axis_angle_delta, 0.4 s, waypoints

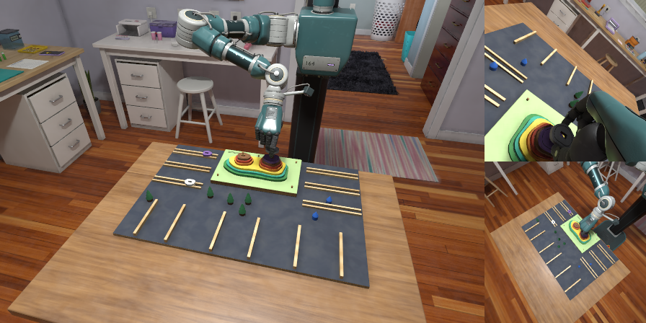R 481 -106 115, 0 -1 -100, 100 -1 0, 17, tips 15 25 124, 15 69 125, 6 45 64, -10 42 57, -22 41 53. Camera 1282 -30 667, -78 -17 -60, -21 98 0

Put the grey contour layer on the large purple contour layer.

position: 0.0 0.0 -0.8; gripper: 0.1; thumb: 0.1 0.6 -0.1; index: 0.1 -0.6 -0.1; middle: 0.0 0.0 0.0; ring: 0.0 0.0 0.0; little: 0.1 -0.1 0.1
